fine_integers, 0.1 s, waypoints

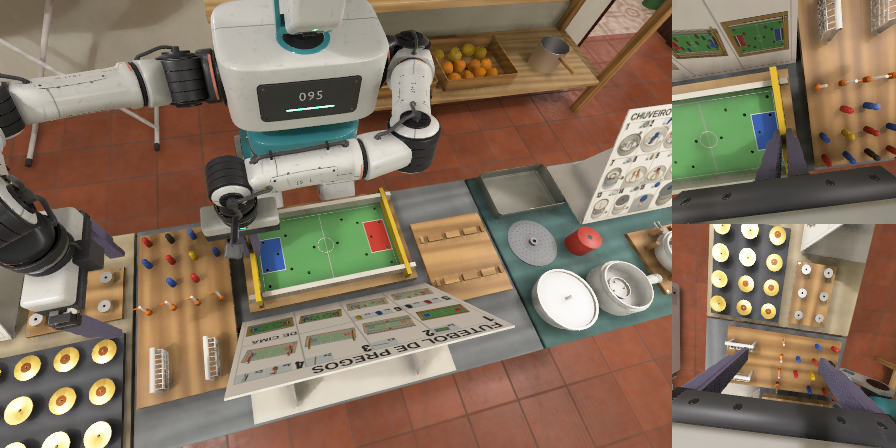R 438 -391 158, 0 0 -100, -100 0 0, 128. L 362 -168 51, 0 0 -100, 0 -100 0, 9. Base. Camera 672 -116 747, -43 18 -89, 23 97 8
43770,-39082,15791,22216,-22187,20,12800,36225,-16786,5091,-31416,38,-46,906,0,0,0

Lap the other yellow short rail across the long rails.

43757,-39116,15824,22218,-22186,23,12800,36242,-16792,3695,-31405,-97,-59,7,12,0,0
